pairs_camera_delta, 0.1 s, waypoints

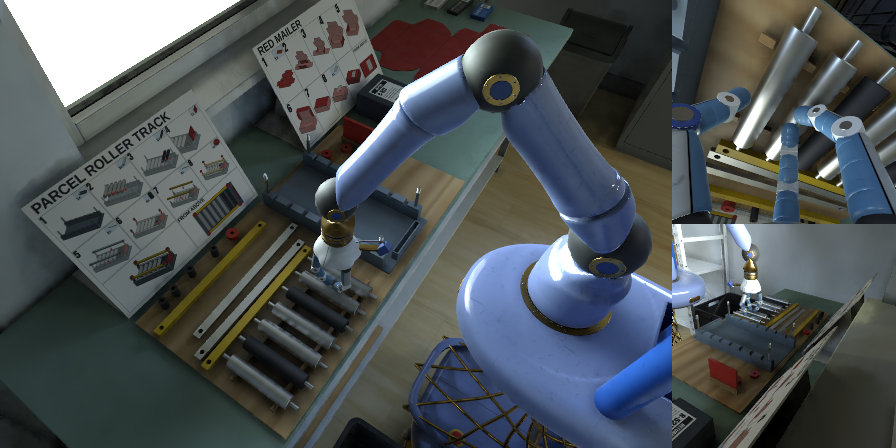R 3 112 978, 1 61 79, -57 66 -50, 36, tips 0 -43 147, 10 14 148, -11 14 149. Base. Camera 900, 0 -61 -79

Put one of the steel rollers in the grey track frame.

position x=+0 y=-10 z=-12 rotation rx=-0.3 ry=-0.4 rz=+0.2 grip=-9 thumb thumb_x=+0 thumb_y=+0 thumb_z=+0 index index_x=+0 index_y=-9 index_z=-2 middle middle_x=+1 middle_y=-10 middle_z=-3 | base forward=+0 left=+0 turn_left=-0.1
